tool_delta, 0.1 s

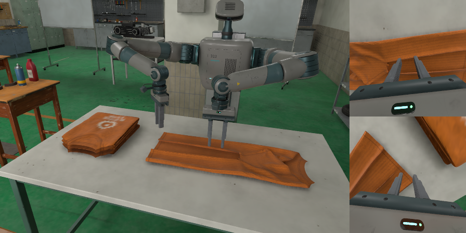R -70 539 1107, -1 100 -1, -40 0 91, 36. L 185 532 902, -1 100 -7, -98 1 21, 44. Base. Camera 627, 1 41 91, 100 -1 0

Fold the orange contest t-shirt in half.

R489504502501502481503 L517568504499505503500 B500500500
